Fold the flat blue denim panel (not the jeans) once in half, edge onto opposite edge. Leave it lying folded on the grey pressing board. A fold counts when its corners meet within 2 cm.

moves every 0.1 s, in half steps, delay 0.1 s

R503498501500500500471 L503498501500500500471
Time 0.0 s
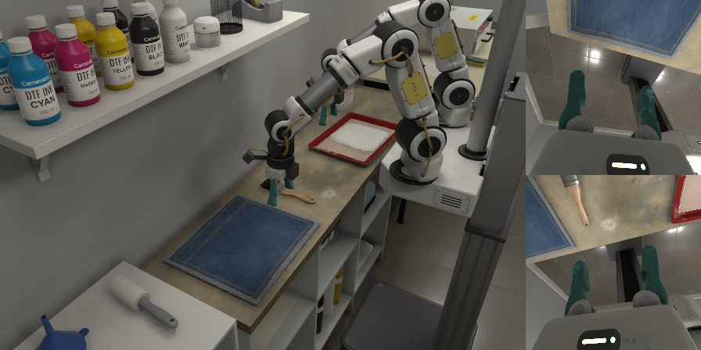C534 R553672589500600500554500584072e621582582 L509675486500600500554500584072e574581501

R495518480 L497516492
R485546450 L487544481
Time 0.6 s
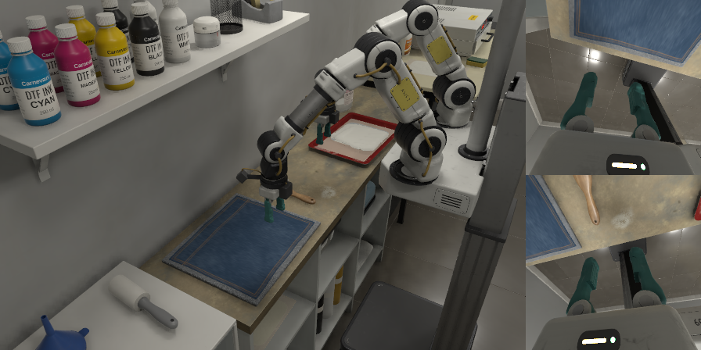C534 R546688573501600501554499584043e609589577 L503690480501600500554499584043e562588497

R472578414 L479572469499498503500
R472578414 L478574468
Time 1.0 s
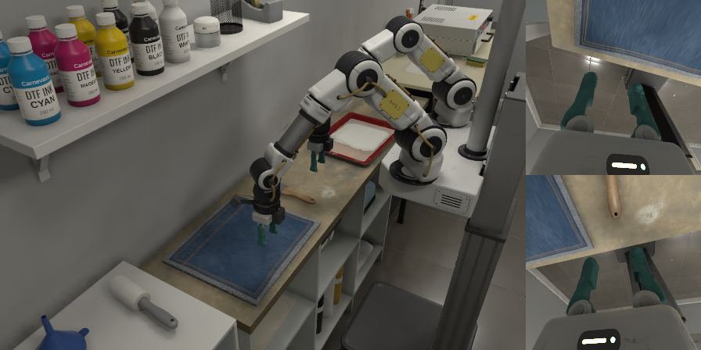C534 R540703556501600500553499585043e598600569 L499705474501600500553499585043e552598493

R470578415 L476572468499498503500
R470578415 L476574468
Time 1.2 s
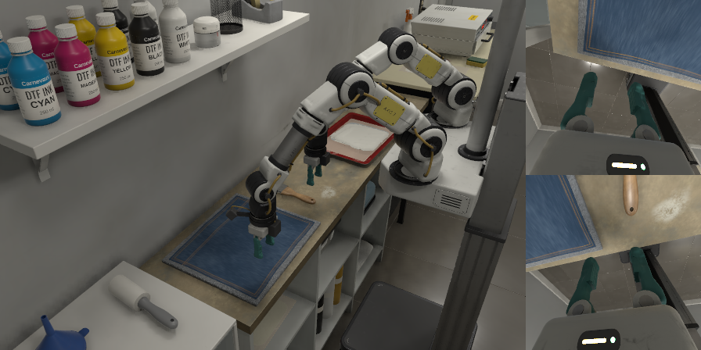C534 R537711548501600500552499585043e594607565 L496712471501600500553499585043e548604490

R472578414 L476572468
R472578414499498503500 L476574468
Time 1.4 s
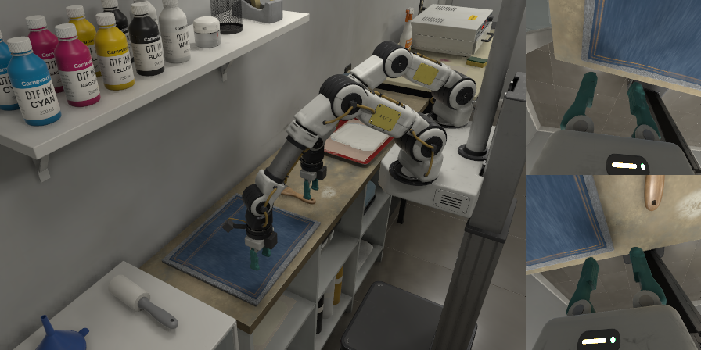C534 R534719540501600500552499585043e590616560 L493719467501600500552500585043e544610488

R479560435 L481556477
R491530467 L492528488
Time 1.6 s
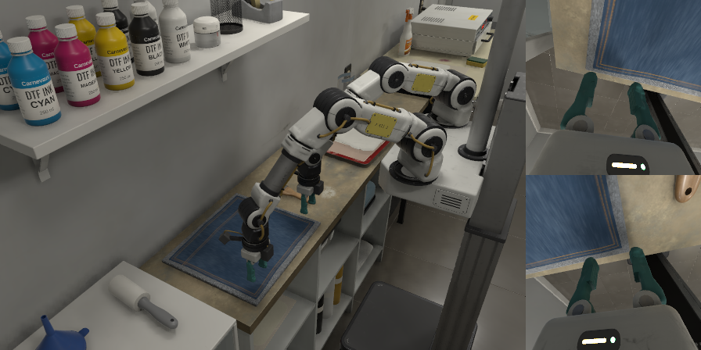C534 R532725534501600501552499586043e589621558 L491725465501600500552500585043e542614487

R499506492 L499504498499498503500
hold
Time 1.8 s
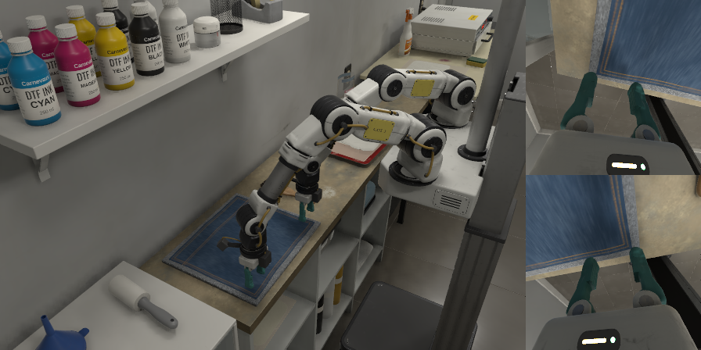C534 R531727531501600500552499586043e588626555 L490727464500600500552500585043e541618485

hold
hold
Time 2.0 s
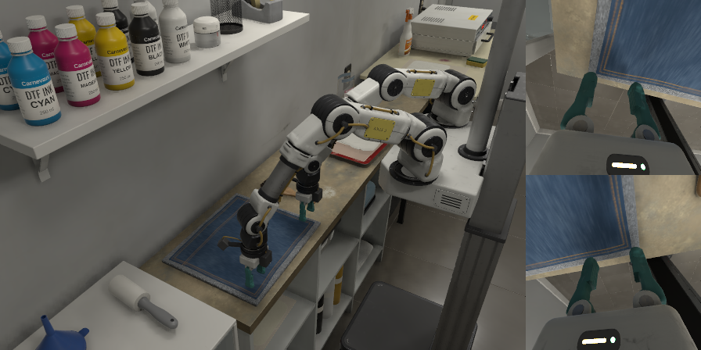C534 R531727532500600500552500586043e588626555 L491727464500600500551501586043e541618486

hold
L503496501
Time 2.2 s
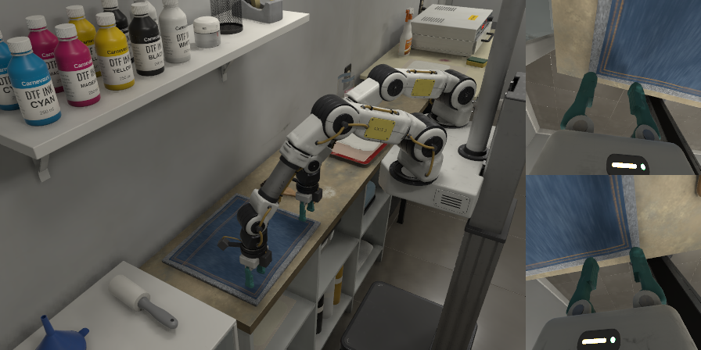C534 R531727531500600500552500586043e588626555 L490727464500600500551500586043e541618485

R503496501 L504494501
hold
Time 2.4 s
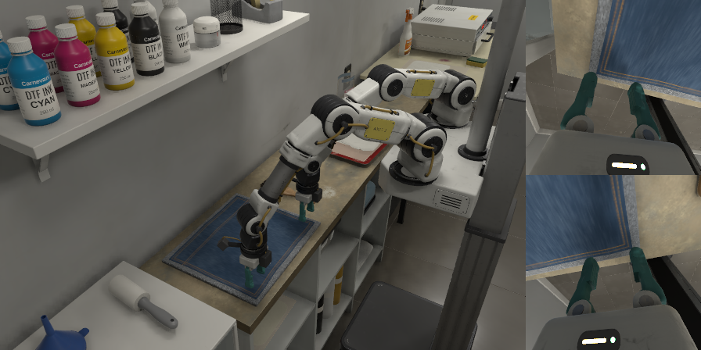C534 R531727531500600500552500586043e588626555 L491727464500600500551501586043e541617486

hold
hold
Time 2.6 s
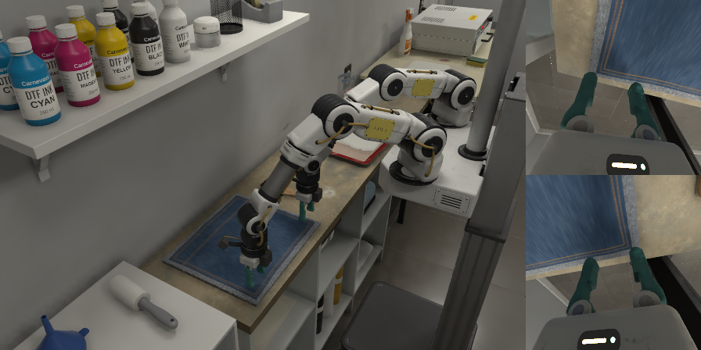C534 R531727531500600500552500586043e588626555 L491727464500600500551501586043e541617485

R504514501 L504514501
R506530500 L504528501
R508540497 L506540500
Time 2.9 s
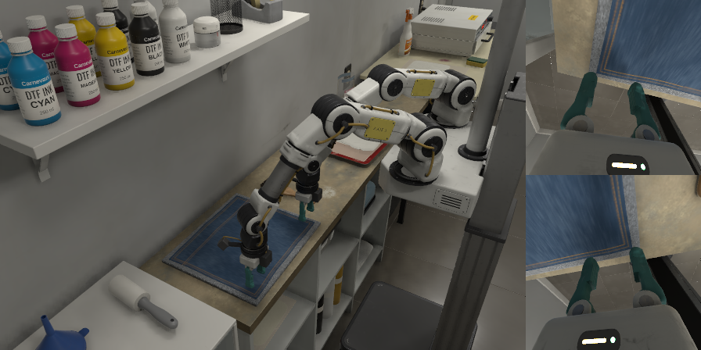C534 R531728531500600500552500586043e588628555 L491728464500600500551501586043e540619485

R506538498 L506538500
R504536499 L504536501
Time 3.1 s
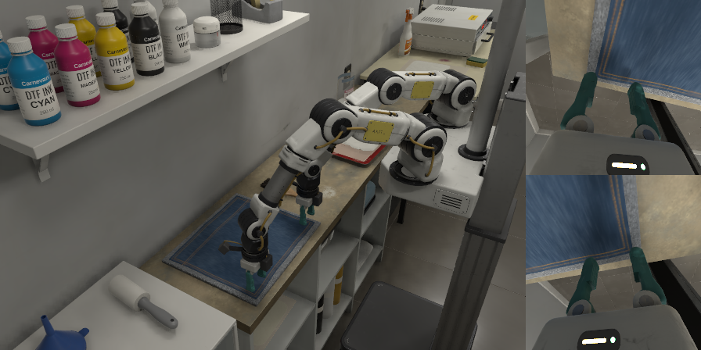C534 R531733531500600500552500586043e587631555 L491733464500600500551500586043e539622485

R504534501 L505532502
R503520501 L503520501
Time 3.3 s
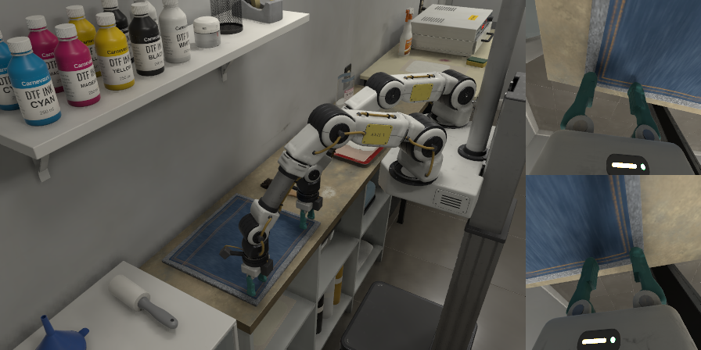C534 R531736531500600500552500586043e587634554 L491736464500600500551500586043e539625484

R503508501
hold
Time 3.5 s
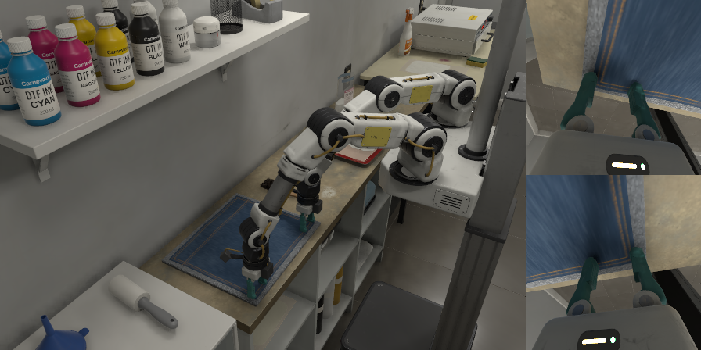C534 R531737531500600500552500586043e587635554 L491737464500600500551501586043e538625484

hold
R503504501500500500490 L503502501500500500490
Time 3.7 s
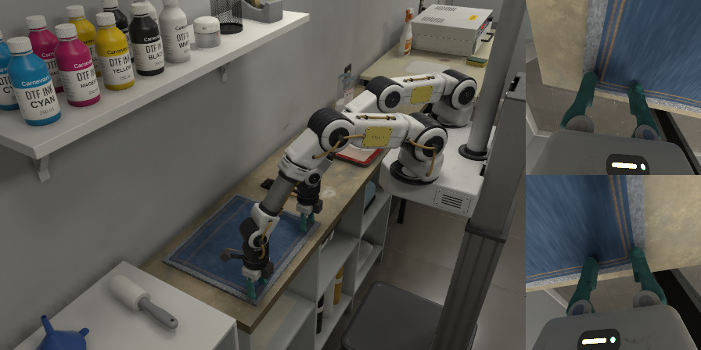C534 R531737531500600500552500586043e587635554 L491737464500600500551500586043e538626484

R503502501500500500490 L503502501500500500490
R503502501500500500490 L503502501500500500490
R503504501
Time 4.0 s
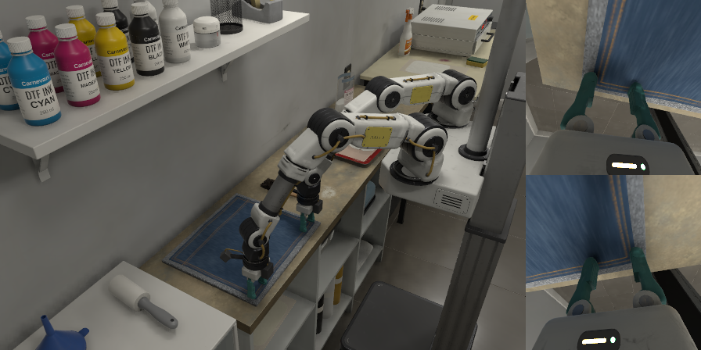C534 R531737531500600500552500586037e587635554 L491737464500600500551500586043e539625484

R503506501500500500490 L503504501
R503506501500500500490 L502506499500500500490
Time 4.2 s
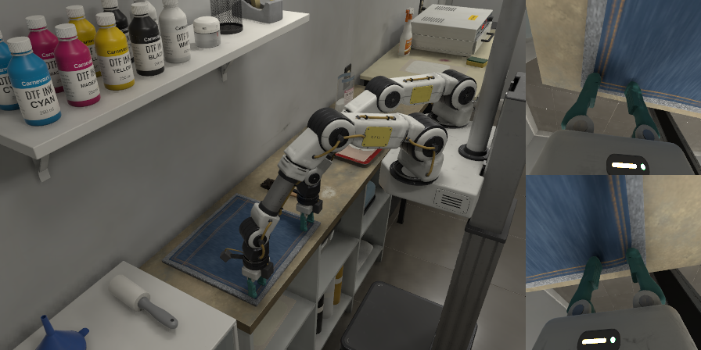C534 R531737531500600500552500586028e587635554 L491737464500600500551500586034e538626484

R502508499500500500490 L502508499500500500490
R502508499500500500490 L502508499500500500490
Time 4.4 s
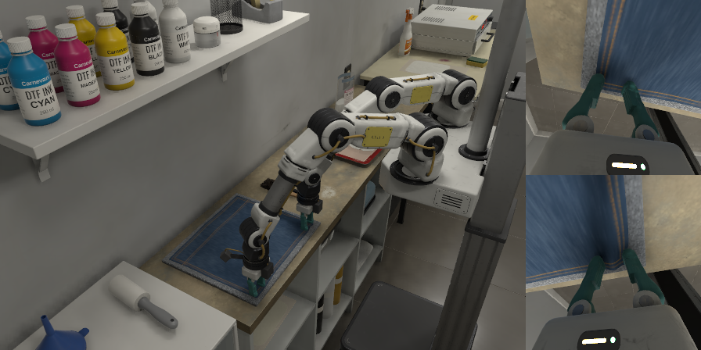C534 R531738531500600500552500586019e587635554 L491737464500600500551500586025e538626484

R504508499500500500490 L502508499500500500490
R504508499500500500492 L502506499500502500492
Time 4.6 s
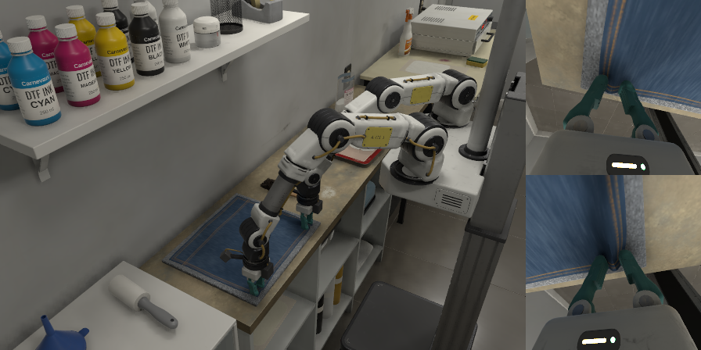C534 R532738531500600500552500586010e587635554 L491738464500600500551500586015e538626484

R502506499498500501495 L502506499500502500492
L503504501500500500500
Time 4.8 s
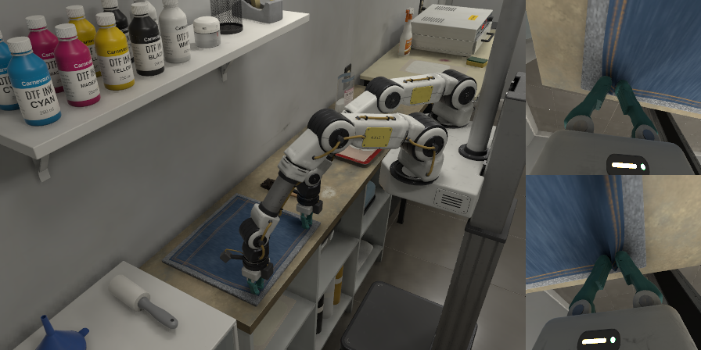C534 R531738531500600500552500585003e587635554 L491738464500600500552500585005e538626484

L503504501500500500495
hold
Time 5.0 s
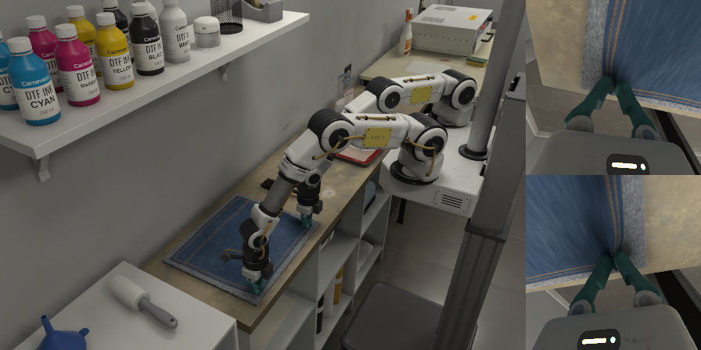C534 R532738531500600500552500585003e587635555 L491738464500600500552500586002e538626484

hold
hold
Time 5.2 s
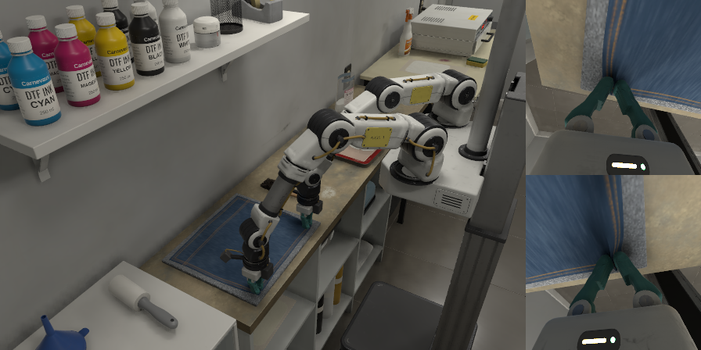C534 R531738531500600500552500585003e587635555 L491738464500600500552500585002e538626484

hold
R502480499499500503500 L503478501499500503500
R499456498498500505500 L503454501498500505500
R497434497498500507500 L501434504496500508500
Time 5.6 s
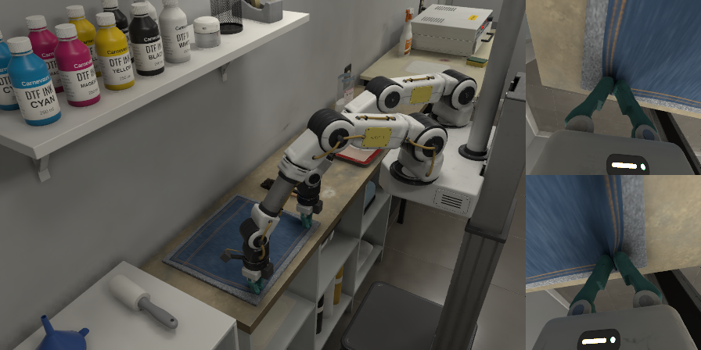C534 R531737531500600500552501585002e587634555 L491737464499600500552501585002e539625484

R500426500496500508500 L504426505496500508500
R498410501494500513500 L501408504496500514500
